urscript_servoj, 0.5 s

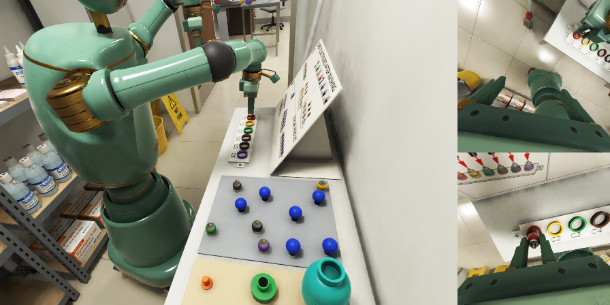R joints 113 -7 -109 64 -96 91 -124, 536 78 50, -8 2 -100, -29 -96 0, 23. L joints 144 58 -97 130 163 -119 113, 374 227 249, 0 0 -100, 0 -100 0, 110. Torso joints 194. Camera 410 -754 489, 2 79 -61, 99 -10 -11
servoj([1.9673, -0.1225, -1.9018, 1.1140, -1.6789, 1.5897, -2.1632]) # right
rq_move(202) # right
servoj([2.5191, 1.0080, -1.6952, 2.2631, 2.8480, -2.0852, 1.9760]) # left
rq_move(0) # left
set_torso([0.194])

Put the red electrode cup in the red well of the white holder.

servoj([1.9543, -0.1193, -1.9071, 1.1153, -1.6841, 1.5772, -2.1587]) # right
rq_move(222) # right
